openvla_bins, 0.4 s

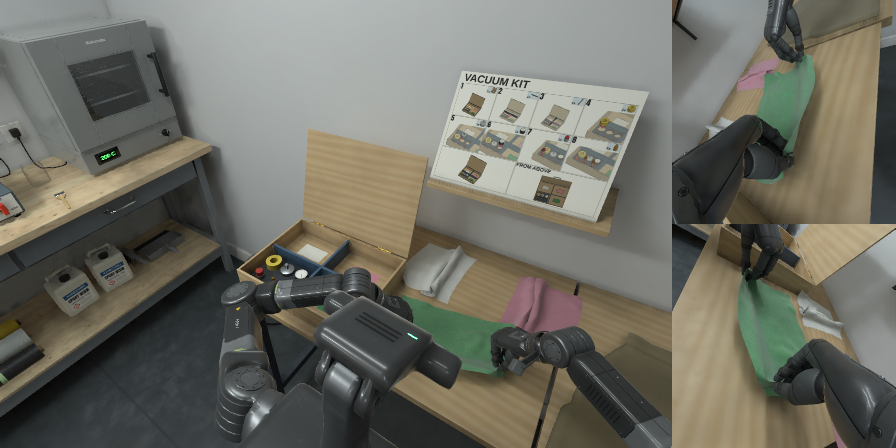R 405 345 912, 5 80 60, -41 -53 74, 0, tips 15 39 125, 22 52 126, 4 51 126, -12 47 121, -28 49 110. L 164 299 998, 5 80 60, -99 13 -10, 0, tips 17 -43 125, 21 -57 125, 5 -50 127, -13 -47 122, -27 -49 109. Base. Camera 903, -6 -80 -60

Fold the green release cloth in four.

126 108 107 129 142 139 0 128 128 128 128 128 128 128 128 128 128 128 128 128 128 128 131 100 118 128 128 128 0 128 128 128 128 128 128 128 128 128 128 128 128 128 128 128 128 128 128
